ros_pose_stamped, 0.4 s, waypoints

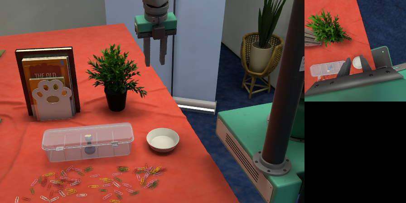R 339 327 260, 16 -3 -99, -7 -100 2, 34. Camera -611 615 746, 81 -24 -54, -28 -96 0
pose: {position: {x: 0.3395, y: 0.3272, z: 0.2600}, orientation: {x: 0.996, y: -0.032, z: 0.079, w: 0.011}}
gripper: {position: 0.0337}

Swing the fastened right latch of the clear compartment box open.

pose: {position: {x: 0.2630, y: 0.4236, z: 0.1771}, orientation: {x: 0.989, y: -0.057, z: 0.134, w: 0.010}}
